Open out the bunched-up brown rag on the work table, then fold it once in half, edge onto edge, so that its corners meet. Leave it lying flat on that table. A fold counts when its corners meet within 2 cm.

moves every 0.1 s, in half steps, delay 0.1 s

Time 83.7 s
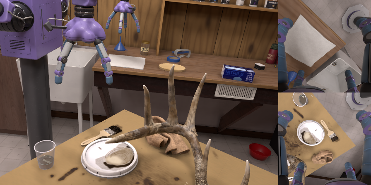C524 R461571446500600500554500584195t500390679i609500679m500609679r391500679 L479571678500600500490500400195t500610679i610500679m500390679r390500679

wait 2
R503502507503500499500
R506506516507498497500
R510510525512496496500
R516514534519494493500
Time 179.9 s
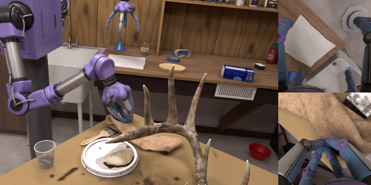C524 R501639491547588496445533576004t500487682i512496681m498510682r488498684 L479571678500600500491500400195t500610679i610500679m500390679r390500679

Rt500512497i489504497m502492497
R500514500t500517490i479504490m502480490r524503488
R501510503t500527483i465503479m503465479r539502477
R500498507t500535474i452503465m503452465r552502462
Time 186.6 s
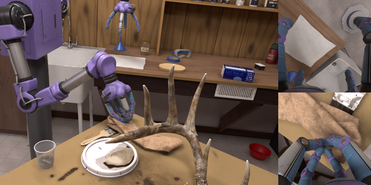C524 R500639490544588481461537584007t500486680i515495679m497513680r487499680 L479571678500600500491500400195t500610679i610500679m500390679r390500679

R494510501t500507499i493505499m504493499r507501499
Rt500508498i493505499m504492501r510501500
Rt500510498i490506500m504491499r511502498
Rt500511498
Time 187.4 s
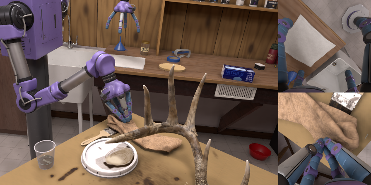C524 R499639491544588481461538584003t500488684i511495684m496510683r490498684 L479571678500600500491500400195t500610679i610500679m500390679r390500679

R503494507t500536474m504450464
R502480511
R501468513
R502466511
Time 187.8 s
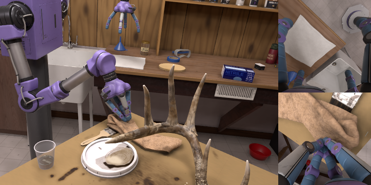C524 R499636492543588482461537584000t500487683i511494684m497507682r491496683 L479571678500600500491500400195t500610679i610500679m500390679r390500679

R503470509
R501482506
hold
R500498500
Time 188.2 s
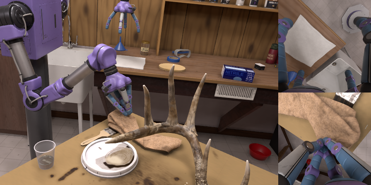C524 R499631494543588482461537584000t500487683i511494684m497507682r491496683 L479571678500600500491500400195t500610679i610500679m500390679r390500679

hold
hold
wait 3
R498494506501492498500
R496488514504484498500
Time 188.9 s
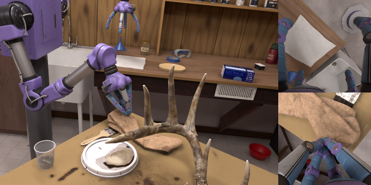C524 R499630494544588483459537584000t500487683i511494684m497507682r491496683 L480571678500600500491500400195t500610679i610500679m500390679r390500679

R492484516504480498500
R492484519504478498500
R492482519504476498500
R492482519506476499500
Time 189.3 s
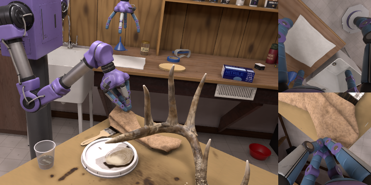C524 R498627499548588492447536577000t500487683i511494684m496507682r491496683 L479571678500600500491500400195t500610679i610500679m500390679r390500679

R492484519506476499500
R493486522504476498500
R491490525505476496500
R488494526505476496500
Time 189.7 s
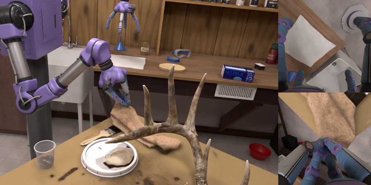C524 R496624504550587503435535568000t500487683i511494684m496507682r491496683 L479571678500600500491500400195t500610679i610500679m500390679r390500679

R487500527504476498500
R488506530504476498500
R485508533502476497500
R483512534502476497500
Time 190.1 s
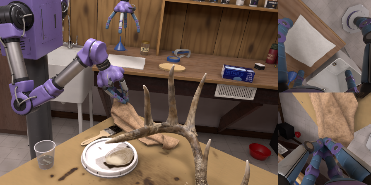C524 R493625510550585513425535556000t500487683i511494684m496507682r491496683 L480571678500600500491500400195t500610679i610500679m500390679r390500679

R483516537505476496500
R485520533505478496500
R486528529504480498500
R489534528504484498500
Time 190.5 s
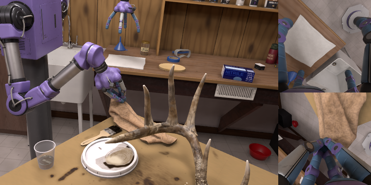C524 R490629518549584523418536544000t500487683i511494684m496507682r491495683 L479571678500600500491500400195t500610679i610500679m500390679r390500679

R490536522504488498500
R492534516503490499500
R496520509
hold
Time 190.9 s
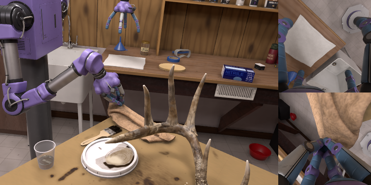C524 R489635522548583528415536539000t500487683i511495684m496507682r491495683 L479571678500600500491500400195t500610679i610500679m500390679r390500679

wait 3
Rt500535477i453505466m504455468r548504466
R500498500t500519487i471504480m504475484r530504480
R500496500t500497495i501504494m504504494r500504493
R500496500t500485497i511504493m504520498r481504495
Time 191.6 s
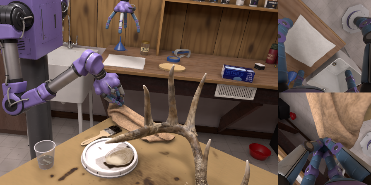C524 R489635522548583528415536539002t500486682i512495683m496508683r490496683 L479571678500600500491500400195t500610679i610500679m500390679r390500679

Rt500484499i520505496m504525496r477505496
R500498500t500485501i522505497m504525497r482503499
Rt500494499i515503500m502514499
Ri504501501m500503501
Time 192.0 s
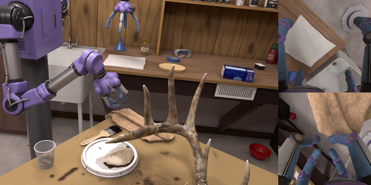C524 R489634522548583528415536539043t500470680i532500677m501533677r470500679 L479571678500600500491500400195t500610679i610500679m500390679r390500679

Ri498500501m499497501
Rm499496501
hold
hold
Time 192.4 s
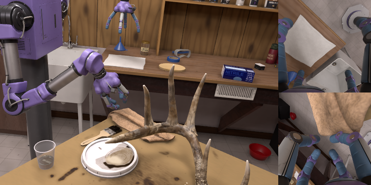C524 R489634522548583528415536539041t500470679i531501678m500530679r470500679 L479571678500600500491500400195t500610679i610500679m500390679r390500679

hold
R498482499t500491500i508499501m500509500r491500500
R495462497t500479500i520499501m500521500r479500500
R497450491t500474500i531500500m500532500r468500500
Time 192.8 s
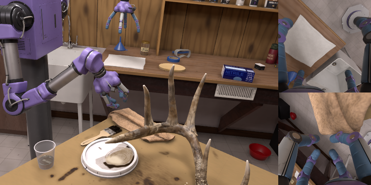C524 R488631522548583528415536539056t500462679i537500679m500537679r463500679 L479571678500600500491500400195t500610679i610500679m500390679r390500679

R499448483499502502500t500469501i538500500m500538500r462500500
R506452458496506502500t500463500i538500500m500538500r462500500
R512456437493510503500
R516462420492512505500i515500499
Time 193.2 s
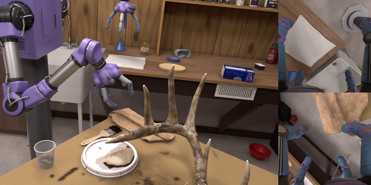C524 R489620513548584524416536541140t500420679i579500680m500580680r420500679 L479571678500600500491500400195t500610679i610500679m500390679r390500679

R518466417492512505500
R519466415492514505500
R518466417491514503500
R518466417491514503500
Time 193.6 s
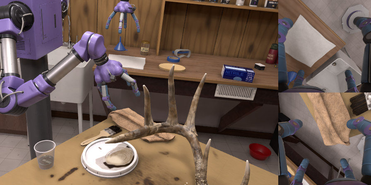C524 R493613495547587514420536547150t500415679i585500679m500584679r416500679 L480571678500600500491500400195t500610679i610500679m500390679r390500679

R518466417491514503500
R519466415491514503500
R518466417491514503500
R517466418491512503500
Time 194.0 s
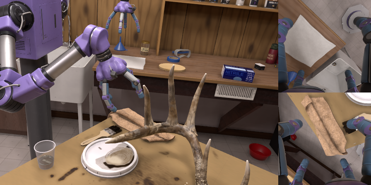C524 R497606477545589504423537553150t500415679i585500679m500585679r416500679 L480571678500600500491500400195t500610679i610500679m500390679r390500679

R516470424492512502500
R514476442493510503500
R510484459494508501500
R506492480
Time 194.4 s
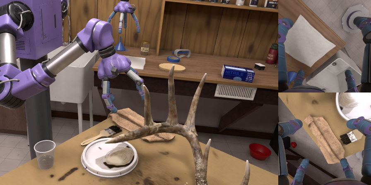C524 R500600463544590497427537557150t500415679i585500679m500585679r416500679 L480571678500600500491500400195t500610679i610500679m500390679r390500679

R500498493
hold
hold
R511504502499508497500t500510500i494500500m500495500r506500500
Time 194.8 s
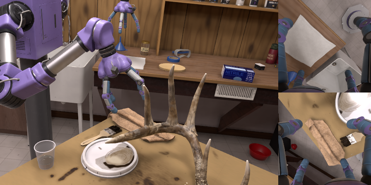C524 R500600462544590496427538557150t500415679i585500679m500585679r416500679 L480571678500600500491500400195t500610679i610500679m500390679r390500679

R519506503499516494500t500516500i488500500m500489500r512500500
R530510505500524493500t500514500i488500500m500489500r512500500
R536512504499528490500t500506500i488500500m500489500r512500500
R540514504499532487500t500501500i488500500m500488500r512500500
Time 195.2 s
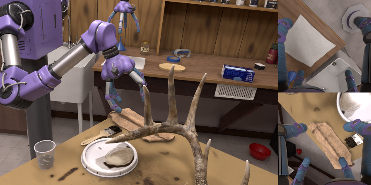C524 R506602463547587489439541568124t500430679i573500679m500574679r428500679 L479571678500600500491500400195t500610679i610500679m500390679r390500679

R542514506499534487500t500501500i488500500m500488500r512500500
R541516507499534487500t500511500i488500500m500488500r512500500
R541516507498534489500t500512500i488500500m500488500r512500500
R542514506498534489500t500512500i488500500m500488500r512500500
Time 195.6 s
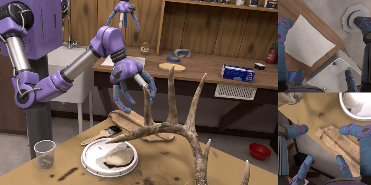C524 R514605463550583477461546580102t500438679i559500679m500560679r441500679 L479571678500600500490500400195t500610679i610500679m500390679r390500679

R542514506499534487500t500512500i495500500m500494500r505500500
R542516506497534486500t500505500i495500500m500494500r505500500
R542516506496534488500t500506500i497500500m500496500
R540516504496534488500t500502499i495500499m500494499r506500499
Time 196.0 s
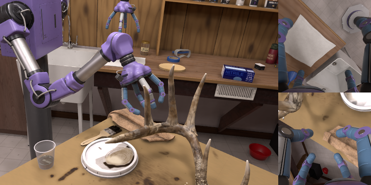C524 R523608464550579464486548586084t500447679i551500679m500552679r449500679 L479571678500600500491500400195t500610679i610500679m500390679r390500679

R538520501496534488500t500507498i489500497m500489497r511500497
R537524498493534488500t500501500i499500500m500499500r500499500
R537526495493534488500i502500501m500502501r497500501
R535526494493532488500t500498501
